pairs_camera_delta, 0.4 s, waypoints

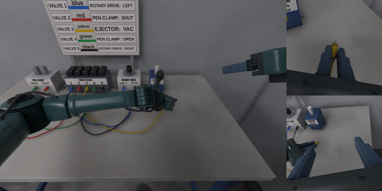R 271 -78 368, -22 -4 97, 96 -17 21, 75. L 115 18 572, 54 6 84, 76 40 -52, 12. Base. Head 0 38. Camera 1283, 0 -79 -62

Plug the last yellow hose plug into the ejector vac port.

R: position x=+0 y=+0 z=+0 | L: position x=-25 y=-21 z=+25 rotation rx=+0.2 ry=-20.4 rz=-15.6 grip=-12 | base forward=+0 left=+0 turn_left=+0.0
